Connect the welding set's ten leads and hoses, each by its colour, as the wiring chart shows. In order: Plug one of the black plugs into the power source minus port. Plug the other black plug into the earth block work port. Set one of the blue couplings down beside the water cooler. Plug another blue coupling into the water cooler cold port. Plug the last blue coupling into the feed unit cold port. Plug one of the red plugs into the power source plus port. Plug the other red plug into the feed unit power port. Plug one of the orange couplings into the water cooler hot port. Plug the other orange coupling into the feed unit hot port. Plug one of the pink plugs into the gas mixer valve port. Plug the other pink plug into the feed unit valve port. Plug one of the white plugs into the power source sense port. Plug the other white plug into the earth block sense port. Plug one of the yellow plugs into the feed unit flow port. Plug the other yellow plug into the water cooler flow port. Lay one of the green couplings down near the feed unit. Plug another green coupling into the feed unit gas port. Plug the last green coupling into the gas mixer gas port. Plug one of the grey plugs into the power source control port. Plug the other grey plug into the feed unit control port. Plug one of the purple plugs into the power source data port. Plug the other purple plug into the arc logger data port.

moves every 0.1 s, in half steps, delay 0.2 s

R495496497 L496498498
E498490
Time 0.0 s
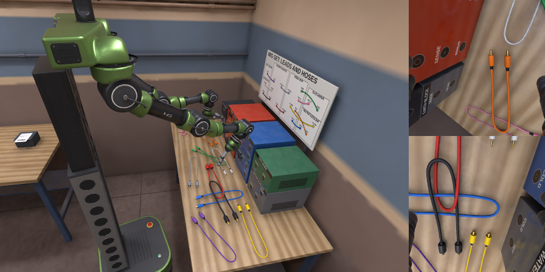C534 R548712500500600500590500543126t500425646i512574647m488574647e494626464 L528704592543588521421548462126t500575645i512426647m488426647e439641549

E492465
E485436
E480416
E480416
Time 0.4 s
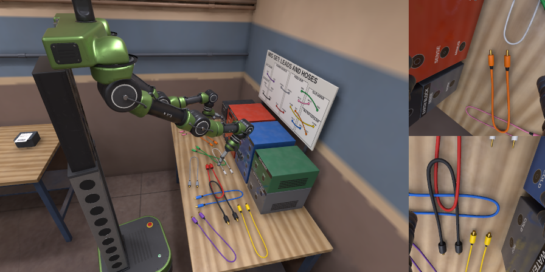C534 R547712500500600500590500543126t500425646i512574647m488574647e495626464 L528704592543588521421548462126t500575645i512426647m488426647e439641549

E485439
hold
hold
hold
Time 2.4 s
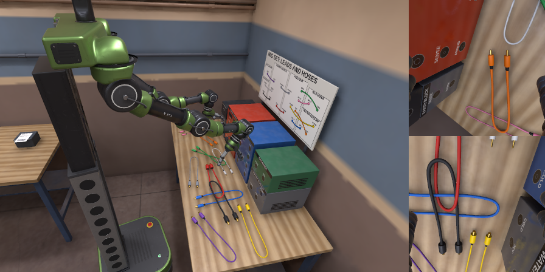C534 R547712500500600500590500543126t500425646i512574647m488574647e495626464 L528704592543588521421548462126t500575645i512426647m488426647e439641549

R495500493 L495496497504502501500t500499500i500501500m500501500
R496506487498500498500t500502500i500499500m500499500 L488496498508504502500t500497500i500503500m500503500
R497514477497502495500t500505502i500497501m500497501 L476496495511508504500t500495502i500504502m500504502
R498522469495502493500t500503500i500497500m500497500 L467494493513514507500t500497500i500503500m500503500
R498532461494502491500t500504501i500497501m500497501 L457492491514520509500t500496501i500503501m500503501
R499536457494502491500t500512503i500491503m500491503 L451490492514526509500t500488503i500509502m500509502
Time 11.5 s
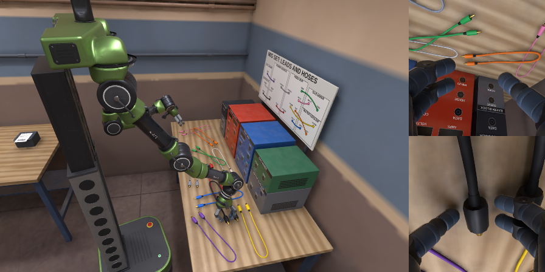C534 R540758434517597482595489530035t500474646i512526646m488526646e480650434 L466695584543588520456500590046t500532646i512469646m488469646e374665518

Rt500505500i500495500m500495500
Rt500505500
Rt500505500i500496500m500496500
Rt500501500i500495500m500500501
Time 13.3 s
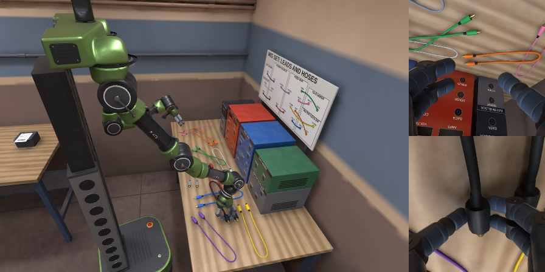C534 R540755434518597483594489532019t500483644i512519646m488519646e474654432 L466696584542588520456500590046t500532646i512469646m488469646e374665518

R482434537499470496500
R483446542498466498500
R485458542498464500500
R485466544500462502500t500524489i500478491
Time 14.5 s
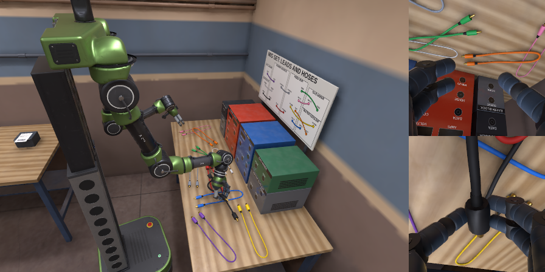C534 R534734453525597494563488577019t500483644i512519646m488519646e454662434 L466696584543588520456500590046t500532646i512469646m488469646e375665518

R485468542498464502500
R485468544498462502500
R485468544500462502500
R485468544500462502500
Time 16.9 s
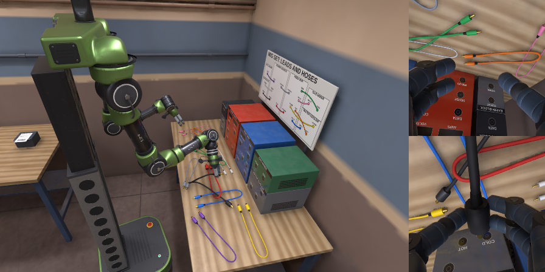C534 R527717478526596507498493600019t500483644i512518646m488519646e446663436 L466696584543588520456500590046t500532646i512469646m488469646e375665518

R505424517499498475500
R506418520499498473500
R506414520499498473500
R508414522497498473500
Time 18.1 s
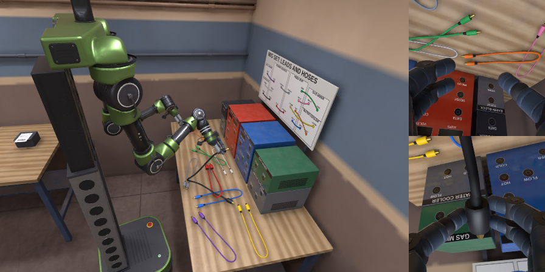C534 R533679488563577506493498600019t500483644i512518646m488519646e444663439 L466696584543588520456500590046t500532646i512469646m488469646e375665518

R513414525500498478500
R513416525500498480500
R513418525500498480500
R512424523500498482500
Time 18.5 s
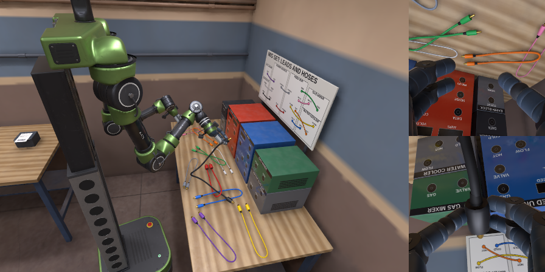C534 R535666493573568507491498600019t500483644i512518646m488519646e446662443 L466696584543588520456500590046t500532646i512469646m488469646e375665518

R510432520501498486500
R507446516499498494500
R504462509
R501476504t500523490i500477489
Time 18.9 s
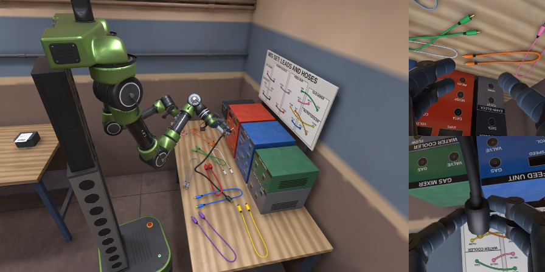C534 R538654497579561508490499600019t500483644i512518646m488519646e448660448 L466696584543588520456500590046t500532646i512469646m488469646e375665518

R500488500
hold
hold
hold
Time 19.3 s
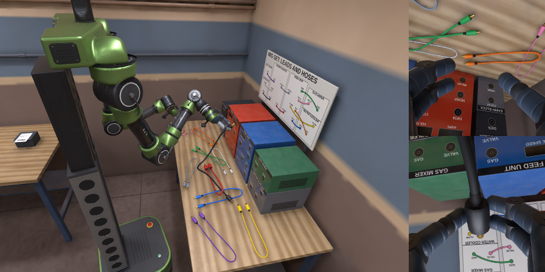C534 R538651498579561508490500599019t500482645i512518646m488519646e449659450 L466696584543588520456500590046t500532646i512469646m488469646e375665518

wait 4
R500494500
R499490506500498498500
R501480516501498494500
R501470527502496490500
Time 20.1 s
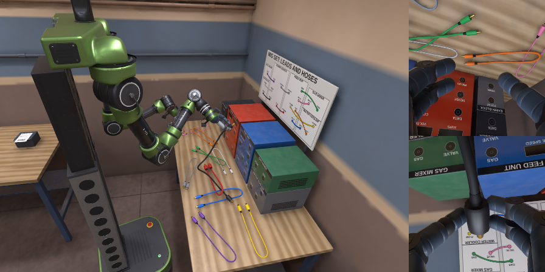C534 R538650498579561508490500599019t500482645i512518646m488519646e449659450 L466696584543588520456500590046t500532646i512469646m488469646e375665518

R503458535503496486500
R504452542503494484500
R503448546502494482500
R505448548502494480500
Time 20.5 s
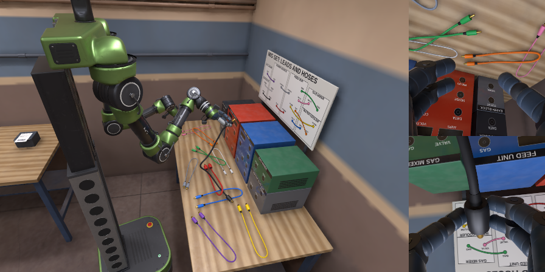C534 R539645503583555511487500599019t500482645i512518646m488519646e450658453 L466696584543588520456500590046t500532646i512469646m488469646e375665518

R503446546504496480500
R503446546504494480500
R503444544504494480500
R503442544504494482500
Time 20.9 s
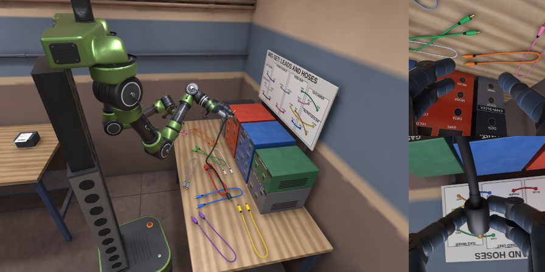C534 R540636511588546514484500599019t500482645i512518646m488518646e451656458 L466696584543588520456500590046t500532646i512469646m488469646e375665518

R504440542504496482500
R505440538504496482500
R504436531504498480500
R503434527504498480500
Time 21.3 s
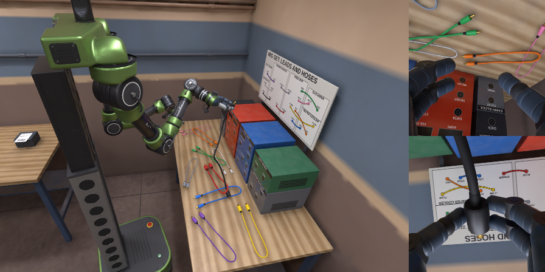C534 R541627518592537517482500598019t500482645i512518646m488518646e452653463 L466696584543588520456500590046t500532646i512469646m488469646e375665518

R502432523504498480500
R502430519504498482500
R503428515504500482500
R504428513504500482500
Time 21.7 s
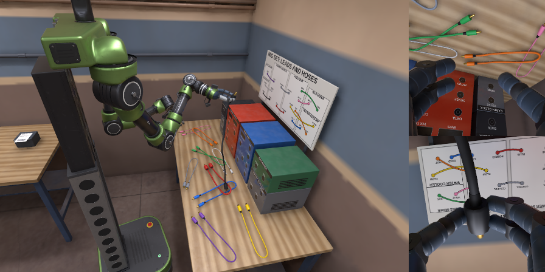C534 R542616523595526518481500598019t500482645i512518646m488518646e453651467 L466696584543588520456500590046t500532646i512469646m488469646e374665518

R502434513503500484500
R502440511503500486500
R500454508502500488500
R499466504
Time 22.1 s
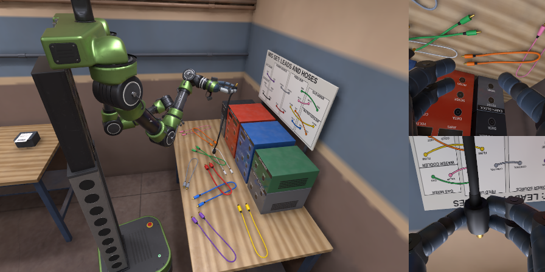C534 R543606526597518519481500598019t500482645i512518646m488518646e454648471 L466696584543588520456500590046t500532646i512469646m488469646e374665518

hold
R498490498
hold
hold
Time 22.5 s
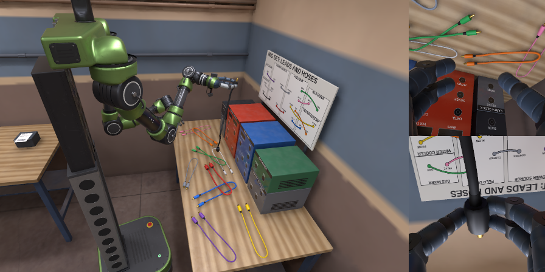C534 R543602527597515519481500598019t500482645i512518646m488518646e455647473 L466696584543588520456500590046t500532646i512469646m488469646e374665518

hold
hold
hold
R499498496
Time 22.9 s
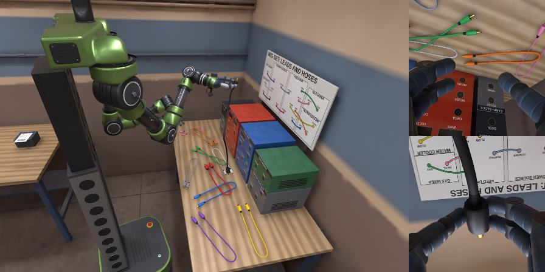C534 R543601527597514519481500598019t500482645i512518646m488518646e455647473 L466696584543588520456500590046t500532646i512469646m488469646e374665518

hold
hold
hold
hold
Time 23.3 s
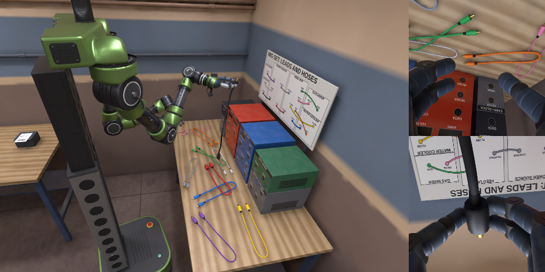C534 R543601527597514519481500598019t500482645i512518646m488518646e455647473 L466696584543588520456500590046t500532646i512469646m488469646e374665518

hold
hold
hold
hold
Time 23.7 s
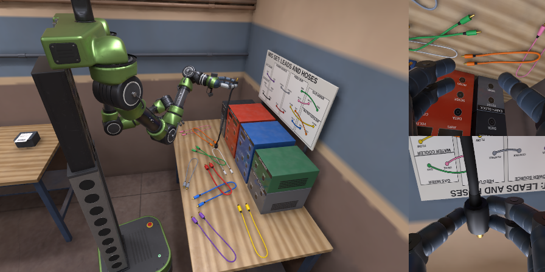C534 R543601527597514519481500598019t500482645i512518646m488518646e455647473 L466696584543588520456500590046t500532646i512469646m488469646e374665518

hold
hold
hold
hold
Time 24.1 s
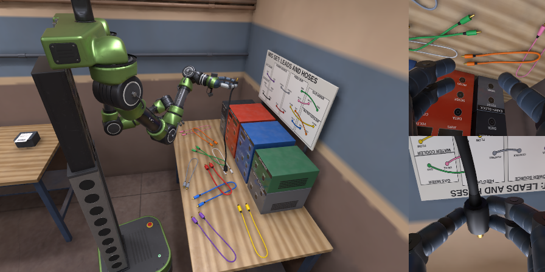C534 R543601526597514519481500598019t500482645i512517646m488518646e455647473 L466696584543588520456500590046t500532646i512469646m488469646e374665518

hold
hold
hold
hold
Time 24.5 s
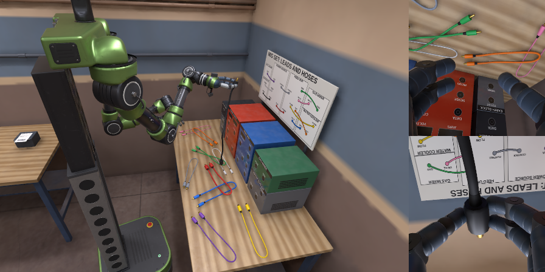C534 R543601527597514519481500598019t500482645i512518646m488518646e455647473 L466696584543588520456500590046t500532646i512469646m488469646e374665518

R497496495
hold
hold
hold
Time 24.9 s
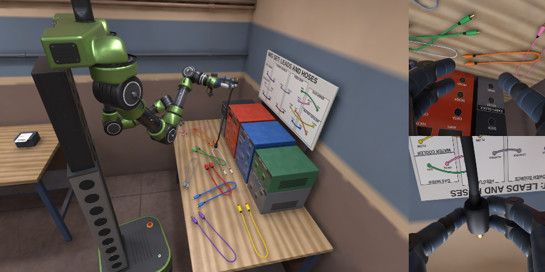C534 R543601526597514519481500598019t500482645i512518646m488518646e455647473 L466696584543588520456500590046t500532646i512469646m488469646e374665518

hold
hold
hold
hold
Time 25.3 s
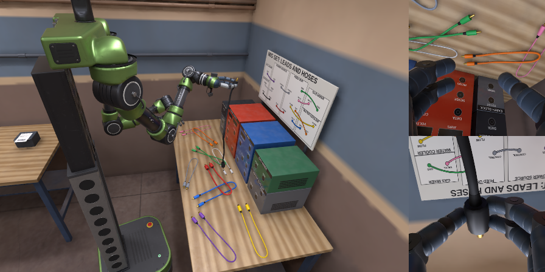C534 R543601526597514519481500598019t500482645i512518646m488518646e455647473 L466696584543588520456500590046t500532646i512469646m488469646e374665518

hold
hold
hold
hold
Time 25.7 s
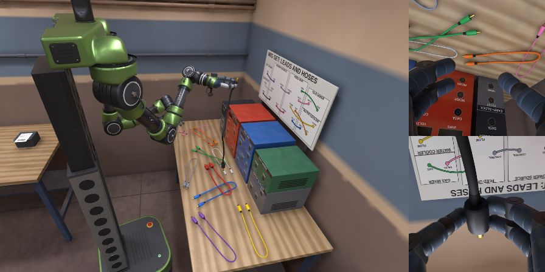C534 R543601526597514519481500598019t500482645i512518646m488518646e455647473 L466696584543588520456500590046t500532646i512469646m488469646e374665518

hold
hold
hold
hold
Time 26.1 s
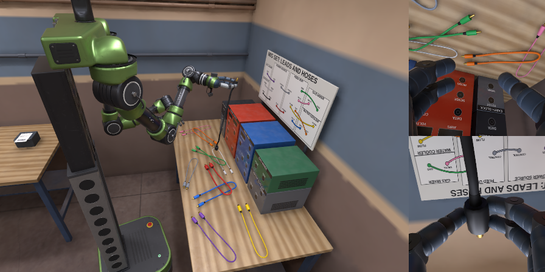C534 R543601526597514519481500598019t500482645i512518646m488518646e455647473 L466696584543588520456500590046t500532646i512469646m488469646e374665518

hold
hold
hold
hold
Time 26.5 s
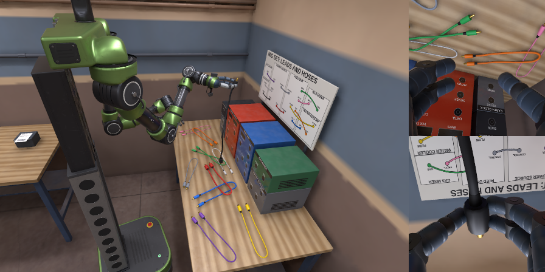C534 R543601526597514519481500598019t500482645i512518646m488518646e455647473 L466696584543588520456500590046t500532646i512469646m488469646e374665518

R495498493500498500500
R488496487500494498500
R478496477500490498500
R468494467502484498500
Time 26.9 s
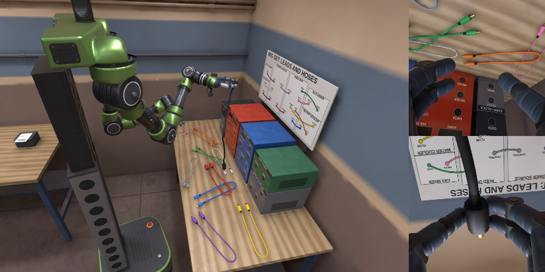C534 R543601526597514520480500598019t500482645i512518646m488518646e455647472 L466696584543588520456500590046t500532646i512469646m488469646e374665518

R458494457502480498500
R451492451502476498500
R448492447501474496500
R446490444501474496500
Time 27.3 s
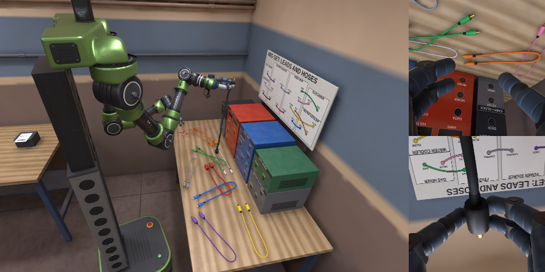C534 R537601521595513530470500595019t500482645i512518646m488518646e451653465 L466696584543588520456500590046t500532646i512469646m488469646e374665518

R444492444501474496500
R444490446501474496500
R449492449501474496500
R454492454502478498500
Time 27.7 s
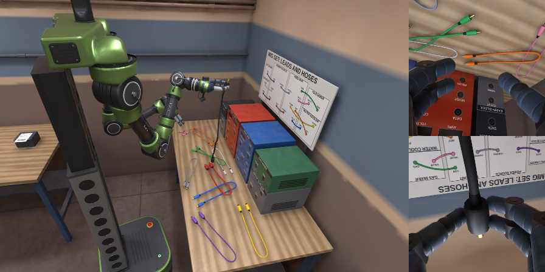C534 R528599513589511543456500590019t500482645i512518646m488518646e446658454 L466696584543588520456500590046t500532646i512469646m488469646e375665518

R464494464502482498500
R475496474
R485496485500494498500
Rt500523490i500479490m500478490
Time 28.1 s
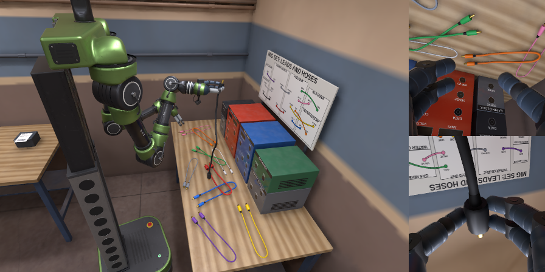C534 R522599507584510553447500585019t500482645i512517646m488518646e442662446 L466696584543588520456500590046t500532646i512469646m488469646e375665518

R495498497500498500500
hold
hold
R498498498
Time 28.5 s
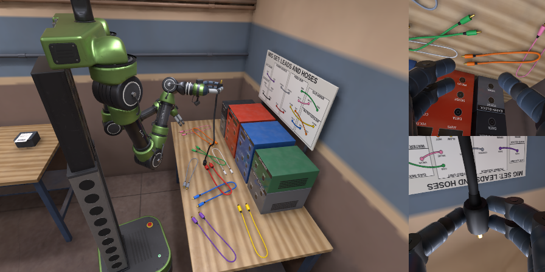C534 R521598506584510554446500584019t500482645i512517645m488518645e441662445 L466696584543588520456500590046t500532646i512469646m488469646e375665518

hold
B501502499
B502507498
B504514497
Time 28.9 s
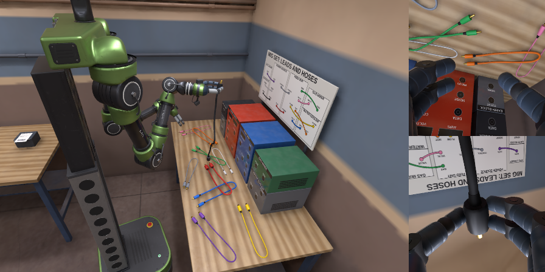C534 R522598506584510554446500584019t500482645i512517645m488518645e442662446 L466695584543588520457500590046t500532646i512469646m488469646e375665518

B507520495
B509527493
B511533492
B512538490
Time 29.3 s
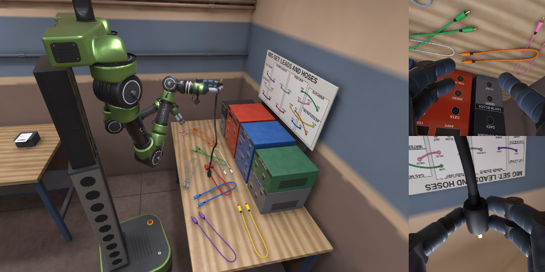C534 R521598512584510553447500585019t500482645i512517645m488518645e440662453 L467695591543588520458500591046t500532646i512469646m488469646e374665527

B514543489
B516548488
B517552486
B518556485
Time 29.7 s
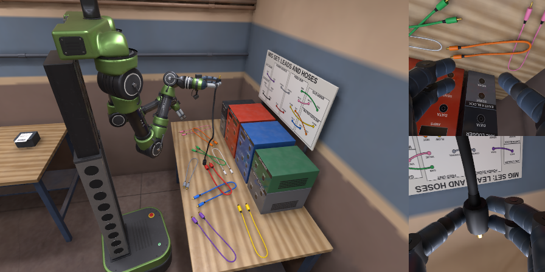C534 R520598528586510550450500586019t500482645i512517645m488517645e437662471 L468695608544588518461500592046t500532646i512469646m488469646e374665547

B520559485
B521561484
B521563483
B521565483
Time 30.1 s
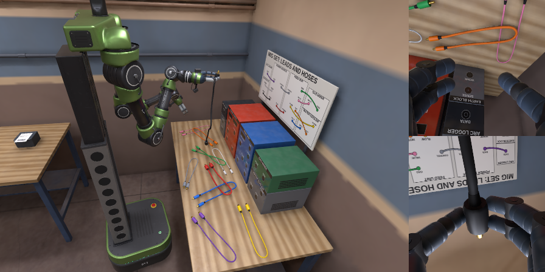C534 R520598549588510546454500589019t500482645i512517645m488517645e435662496 L472696631544588516465500594046t500532646i512469646m488469646e375665575

B522565483
B522565483
B521565484
B521563484
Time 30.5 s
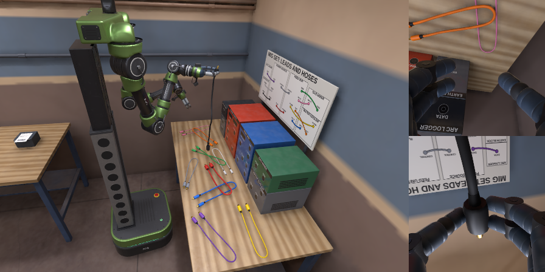C534 R521598572591510541459500591019t500482645i512517645m488517645e433662523 L477696657545588514470500595046t500532646i512469646m488469646e377665605

B521561484
Rt500525489i500480491m500480491 B520558485
B518555486
B517551487
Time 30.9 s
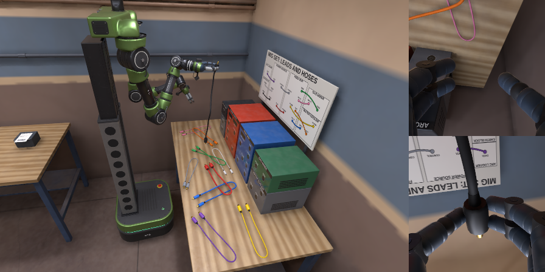C534 R523598594592510537463500593019t500482645i512517645m488517645e432662550 L483696681546588511475500597046t500532646i512469646m488469646e381665634

B515547488
B514542489
B512536490
B510531492
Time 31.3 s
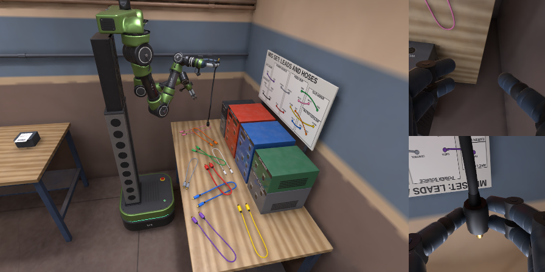C534 R525598611594510533467500594019t500482645i512517645m488518645e433662570 L489696699546588510479500598046t500532646i512469646m488469646e385665656

B508525493
B506519495
B504512497
B502506499
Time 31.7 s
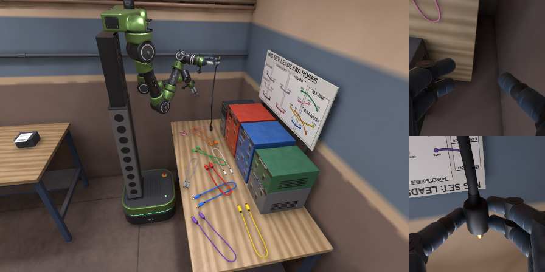C534 R527598620594510531469500595019t500482645i512517645m488518645e434662580 L492696709546588509481500598046t500532646i512469646m488469646e387665668

hold
hold
hold
hold
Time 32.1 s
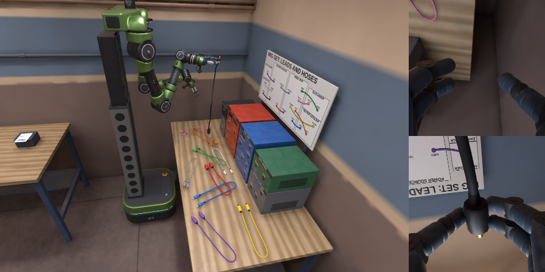C534 R527598621595510531469500595019t500482645i512517645m488518645e434662582 L492696710546588509481500598046t500532646i512469646m488469646e387665670

hold
hold
hold
hold
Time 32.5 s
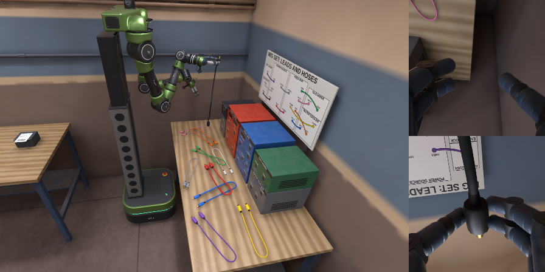C534 R527598621595510531469500595019t500482645i512517645m488518645e434662582 L493696710546588509481500598046t500532646i512469646m488469646e388665669

hold
hold
hold
hold
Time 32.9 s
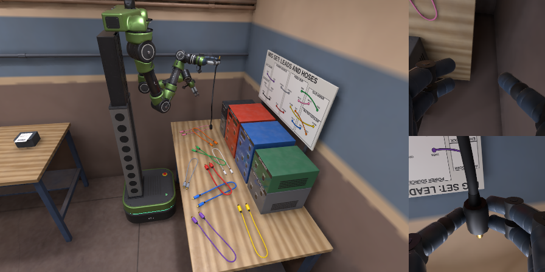C534 R527598621595510531469500595019t500482645i512517645m488518645e434662582 L492696710546588509481500598046t500532646i512469646m488469646e388665670

hold
hold
hold
hold
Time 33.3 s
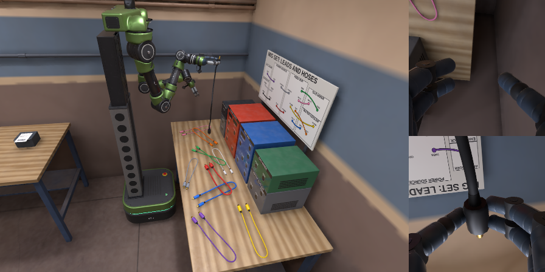C534 R527598621595510531469500595019t500482645i512517645m488518645e434662582 L492696710546588509481500598046t500532646i512469646m488469646e388665670

hold
hold
hold
hold
